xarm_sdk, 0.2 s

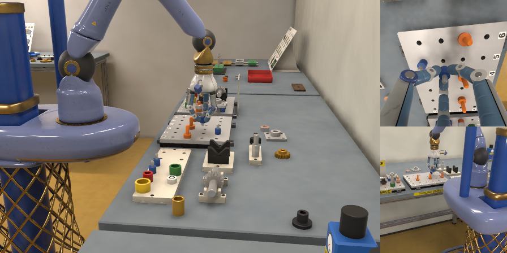R 435 115 68, 0 -1 -100, -82 57 0, 14, tips 0 -13 146, 14 8 145, -13 8 146. Base. Camera 578 -1182 446, -14 94 -30, 99 14 -1
arm.set_servo_cartesian([435.5, 115.2, 68.3, 180.0, -0.4, -124.8])
arm.set_gripper_position(85)
arm.move_thumb(0.0, -13.4, 146.1)
arm.move_index(14.3, 7.8, 145.5)
arm.move_middle(-13.4, 7.9, 145.9)
base.move(0.0, 0.0, 0.0)

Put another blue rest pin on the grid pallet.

arm.set_servo_cartesian([435.6, 114.0, 56.1, 180.0, 0.1, -124.8])
arm.set_gripper_position(0)
arm.move_thumb(0.0, -2.5, 141.0)
arm.move_index(1.3, 0.1, 137.8)
arm.move_middle(-0.4, -0.7, 138.0)
base.move(0.0, 0.1, 0.0)
